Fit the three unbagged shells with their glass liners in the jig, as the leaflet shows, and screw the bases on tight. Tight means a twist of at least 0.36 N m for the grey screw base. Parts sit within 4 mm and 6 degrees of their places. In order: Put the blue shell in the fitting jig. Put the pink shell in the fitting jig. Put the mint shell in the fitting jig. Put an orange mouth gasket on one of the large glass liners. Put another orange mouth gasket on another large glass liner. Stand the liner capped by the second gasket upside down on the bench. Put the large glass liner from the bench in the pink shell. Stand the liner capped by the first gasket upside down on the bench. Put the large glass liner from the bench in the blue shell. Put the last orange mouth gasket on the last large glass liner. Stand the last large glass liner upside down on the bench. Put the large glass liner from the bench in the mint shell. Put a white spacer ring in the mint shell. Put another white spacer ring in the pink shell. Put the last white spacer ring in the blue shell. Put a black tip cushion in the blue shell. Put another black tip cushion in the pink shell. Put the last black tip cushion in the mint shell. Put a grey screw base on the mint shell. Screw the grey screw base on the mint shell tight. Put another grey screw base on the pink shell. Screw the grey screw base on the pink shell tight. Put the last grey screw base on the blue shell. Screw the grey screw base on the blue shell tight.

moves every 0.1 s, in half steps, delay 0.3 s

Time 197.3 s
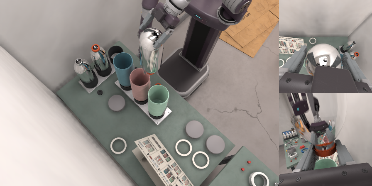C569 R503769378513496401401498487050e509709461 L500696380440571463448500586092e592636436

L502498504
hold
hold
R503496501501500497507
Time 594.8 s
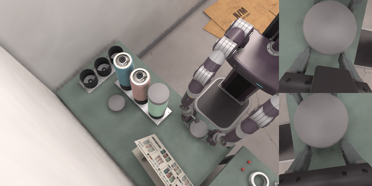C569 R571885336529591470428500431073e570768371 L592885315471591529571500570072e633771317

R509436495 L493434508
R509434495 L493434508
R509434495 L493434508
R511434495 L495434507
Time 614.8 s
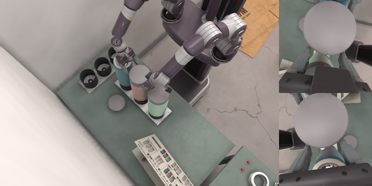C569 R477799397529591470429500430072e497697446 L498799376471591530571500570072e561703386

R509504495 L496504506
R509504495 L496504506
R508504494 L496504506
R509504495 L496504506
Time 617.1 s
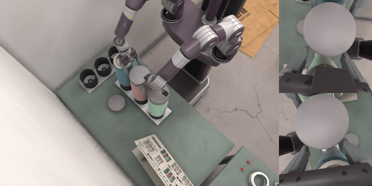C569 R479801397527591467422500438084e498697446 L496801375474591533578500562083e558706384

R498494505 L504494495
R498490505 L504492495
R498486505 L504488498
R500486504 L504486498
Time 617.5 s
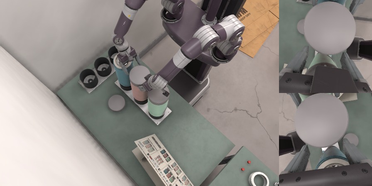C569 R478801398527590467422501438084e498696447 L497800374473591533578500562083e559705384

R501490502 L503488501
L503494501
R503498501
hold
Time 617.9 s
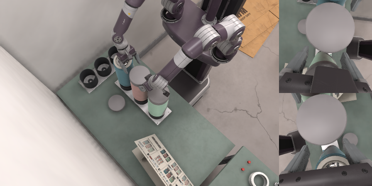C569 R477798399527590467422500438084e498695448 L497798373473591533578500563083e560704384

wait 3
R503498501
hold
hold
R503494501 L503494501
R503482501e499484498 L503480501e496484497
R503464501e499466498 L501464502e496468497
R503452501e500456500 L501454502500500500500e497460499
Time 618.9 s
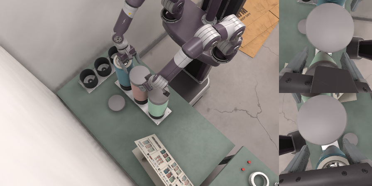C569 R478798399527590467422501438084e498695448 L497798373473591533578500562083e560704384

R503452501e500458500 L503452501e499458498
R501458502e497460499 L503458501e498460496
R501474502e494472496 L503474501e495472496
hold
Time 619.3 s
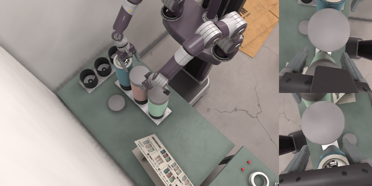C569 R478792399527590467422501438084e499689448 L497791374473591533578500562083e560698384

R503498501
hold
R503496501
hold
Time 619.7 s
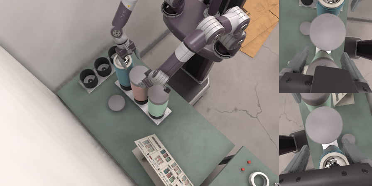C569 R478786399527590467422501438084e498682448 L497785374474591533578500562083e560692384

R501498502 L501498502
R497498508 L499498503498496496500
R492498515500498500500 L496498506495490491500
R488496524500496500500 L494500510492482484500
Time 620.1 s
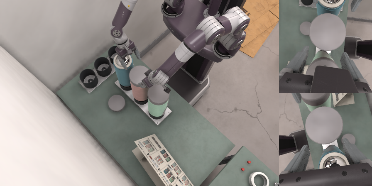C569 R478786399527590467422501438084e499682448 L497785374474591533578500562083e560692384

R483496533 L492502515490476480500
R482496539500496500500 L489502519487474480500
R482496540500496500500 L489504519488472481500
R483494538501496502500 L489504517489470483500
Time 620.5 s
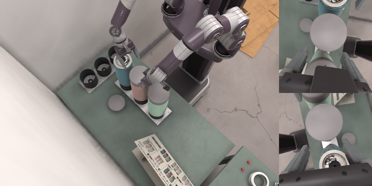C569 R476786401527590467422501437084e497682449 L496785374476592530575498566083e558691386

R485494537501496502500 L489506519490470485500
R485494537500496500500 L489508519490470485500
R483494538500496500500 L489512519491468487500
R482494536501496502500 L486512521489468488500
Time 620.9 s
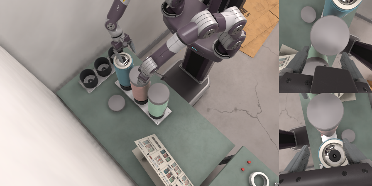C569 R471785410528590468424500435084e496682454 L493787378487598517556494582083e554691391

R482494536501496502500 L487514522490468489500
R482494536500496500500 L489516522491468491500
R484494531502496499500 L489514519492470493500
R489496522 L493512513495478496500
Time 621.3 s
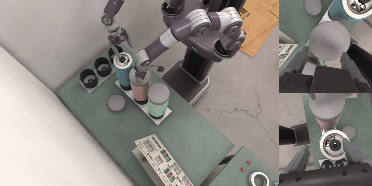C569 R467784418529590468426500433084e494682458 L490789382494600507535496594083e549694395

R496498513 L496508506497488499500
L502502504
L504498503500498500500
hold
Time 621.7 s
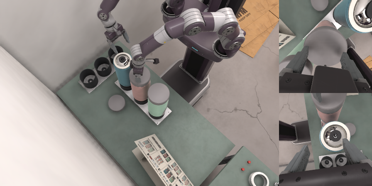C569 R463783425530590469428500431084e492682461 L487792386500600500514500599083e545697398

hold
hold
L504498498
hold
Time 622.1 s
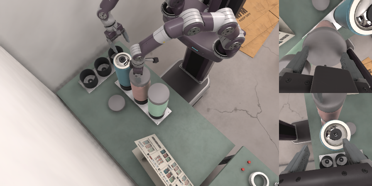C569 R463783425530591470428500431084e492682461 L487793387500600500512500599083e544698399

L506498499
hold
hold
hold
L503498501500482500500
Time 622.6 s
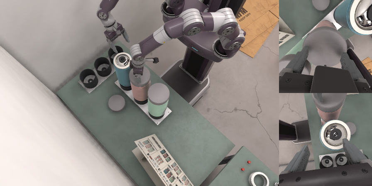C569 R463783425530591470428500431084e492682461 L487793387500600500512500599083e544697398

L503498501500458500500
L503498501500434500500
L503500501500416500500
L503498501500408500500
L502498499501406502500
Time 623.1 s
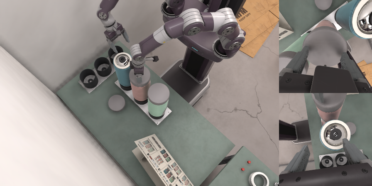C569 R463783425530591470428500431084e492682461 L487793387500600500497500600083e544697399

L504498498501406502500
L504498498500406500500
L503498501500406500500
L503498501500408500500
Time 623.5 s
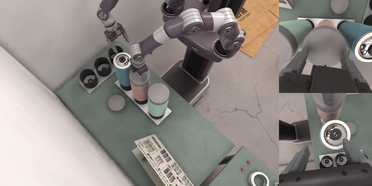C569 R463783425530591470428500431084e492682461 L487793387500600500436500577083e544697399

L504498498500408500500
L502498499500406500500
L503498501500406500500
L503498501501406502500
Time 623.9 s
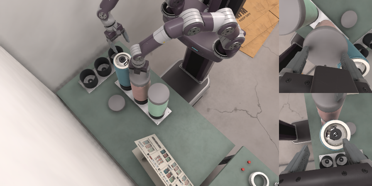C569 R463783425530591470428500431084e492682461 L487793387500600500402500518083e544697399

L503498501501406502500
L503498501500406500500
L504498500500406500500
L504498498500410500500
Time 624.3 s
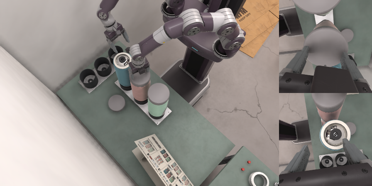C569 R463783425530591470428500431084e492682461 L487793387500600500414500449083e544697398

L504498498500426500500
L502498499498448501500
L503498501498472501500
hold
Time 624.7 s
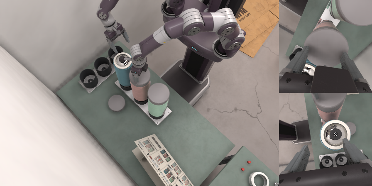C569 R463783425530591470428500431084e492682461 L487793386500600501466500406083e544697398

hold
hold
L504502498
L504506498
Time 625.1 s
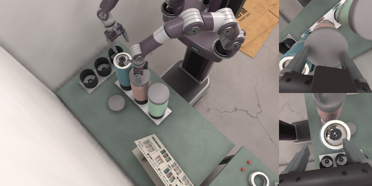C569 R463783425530591470428500431084e492682461 L487793387500600500491500400083e544697398

L504508498
L502508499
L502508499
L502506499
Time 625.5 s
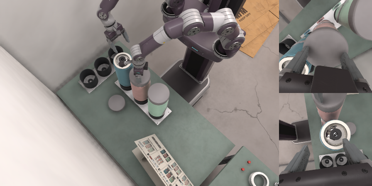C569 R463783425530591470428500431084e492682461 L487794386500600500491500400083e544697398

L504504498
L504508498
hold
L504512500
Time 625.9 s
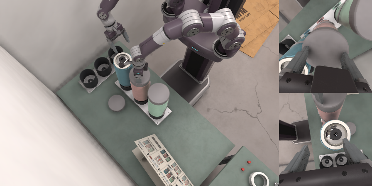C569 R463783425530591470428500431084e492682461 L487795386500600500491500400083e543698398

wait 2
L504512498500502500500
L504514500500516500500
L504516500500534500500
L504518500500556500500
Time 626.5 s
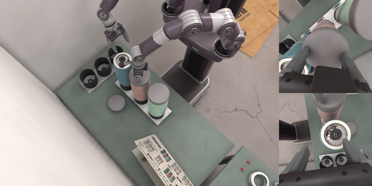C569 R463783425530591470428500431084e491682461 L487795386500600500491500400083e543699398

L504518500500572500500
L504518500500580500500
L504518498500580500500
L504518498500580500500
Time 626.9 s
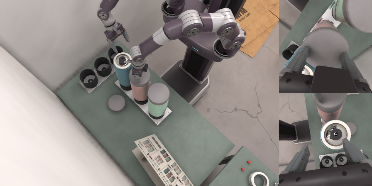C569 R463783425530591470428500431084e491682461 L487796386500600500467500406083e543699398

L504518500500580500500
L504518500500582500500
L504518498500580500500
L504518498500580500500
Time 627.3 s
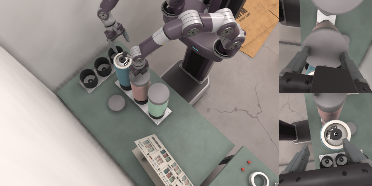C569 R463783425530591470428500431084e491682461 L487796386500600500420500440083e543699398

L504518500500580500500
L504518500500582500500
L504518498500580500500
L504518498500580500500
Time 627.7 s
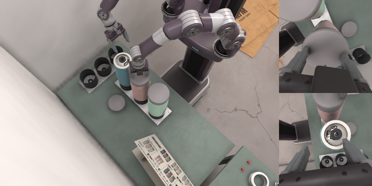C569 R463783425530591470428500431084e491682461 L487796386500600500400500495084e543699398

L504518498500582500500
L504518500500580500500
L504518500500580500500
L504518498500580500500
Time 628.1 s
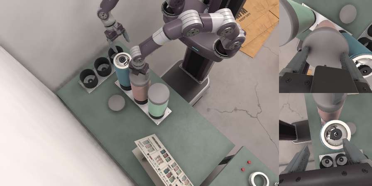C569 R463783425530591470428500431084e491682461 L487796386500600500411500546084e543699398

L504518498500580500500
L504518498500580500500
L504518500500580500500
L504518498500580500500
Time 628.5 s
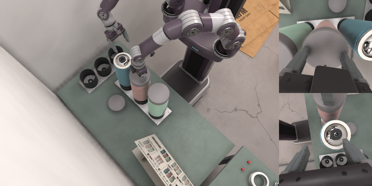C569 R463783425530591470428500431084e491682461 L487796386500600500460500592084e543699398

L504518498500580500500
L504518498500580500500
L504518500500580500500
L504520500500580500500
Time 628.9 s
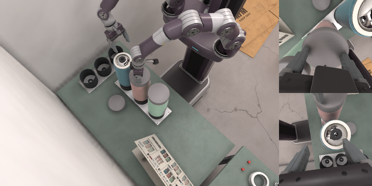C569 R463783425529591470428500431084e491682461 L487796386500600500519500598084e543699398

L502518499500580500500
L504518498500580500500
L504518500500580500500
L504518500500582500500
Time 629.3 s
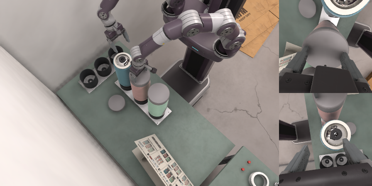C569 R463783425529591470428500431084e491682461 L487796386500600500570500571084e543699398

L503518501500580500500
L504518500500580500500
L504518500500582500500
L504518500500582500500
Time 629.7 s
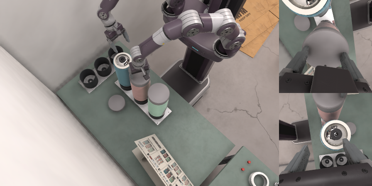C569 R463783425530591470428500431084e491682461 L487796386500600500598500519083e543699398

L504518500500580500500
L504518500500580500500
L504518500500576500500
L504518500500564500500
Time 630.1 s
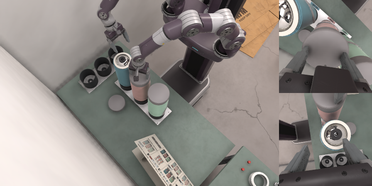C569 R463783425530591470428500431084e491682461 L487796386500600500592500460083e542699398

L504518500500546500500
L504518500500526500500
hold
hold
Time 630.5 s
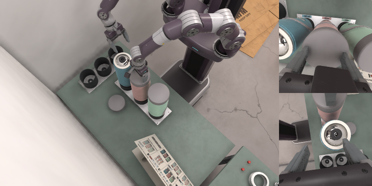C569 R463783425530591470428500431084e491682461 L487796386500600500558500418083e542699398

L504512500
L504504500
L503498501
L503490501
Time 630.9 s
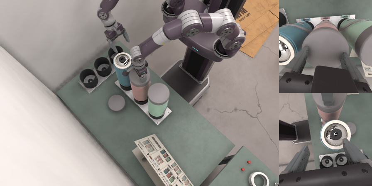C569 R463783425530591470428500431084e491682461 L487796386500600500548500412083e542699398

L504488500
L504490500500496500500
L504494500500480500500
L503498501500458500500
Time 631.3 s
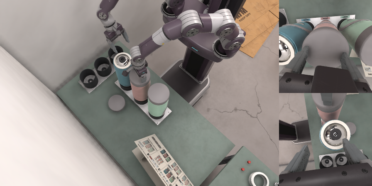C569 R463783425530591470428500431084e492682461 L487796386500600500548500412083e543698398

L502500499500430500500
L502500499500410500500
L503498501500400500500
L504498500500398500500
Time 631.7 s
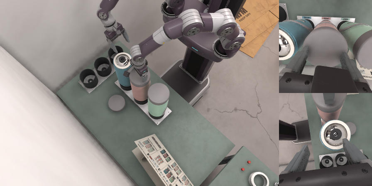C569 R463783425530591470428500431084e492682461 L487794386500600500561500421083e543698398

L504498500500400500500
L503500501500398500500
L503500501500398500500
L503498501500398500500
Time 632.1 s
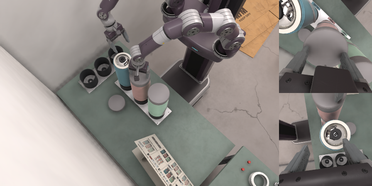C569 R463783425530591470428500431084e492682461 L487794386500600500598500480083e543698398

L504498500500400500500
L504498500500400500500
L502500499500400500500
L502500499500398500500
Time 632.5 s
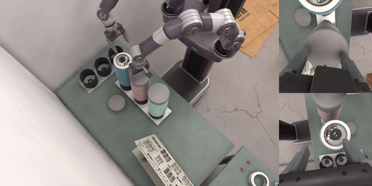C569 R463783425530591470428500431084e492682461 L487794386500600500584500554083e543698398

L503498501500398500500
L504498500500400500500
L504498500500400500500
L504498500500400500500
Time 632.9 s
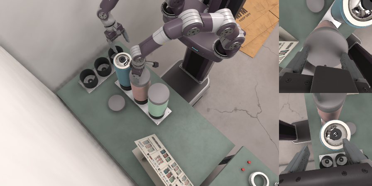C569 R463783425530591470428500431084e492682461 L487795386500600500524500597083e543698398

L503498501500400500500
L502498499500400500500
L502498499500398500500
L503498501501398502500
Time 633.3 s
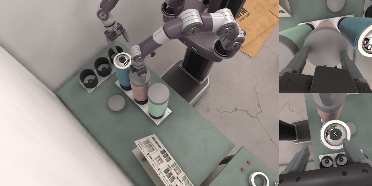C569 R463783425530591470428500431084e492682461 L487794386500600500451500587083e543697398

L503500501501398502500
L504500500500400500500
L503498501500400500500
L503498501500400500500
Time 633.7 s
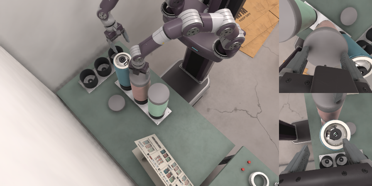C569 R463783425530591470428500431084e492682461 L487794386500600500404500530083e543697398

L503498501500400500500
L502498499500400500500
L502498499498398501500
L502498499498402501500
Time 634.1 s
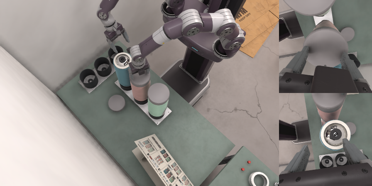C569 R463783425530591470428500431084e492682461 L487794386500600500410500456083e543698398

L504498500500422500500
L504500500500442500500
L504504498500468500500
L502508499
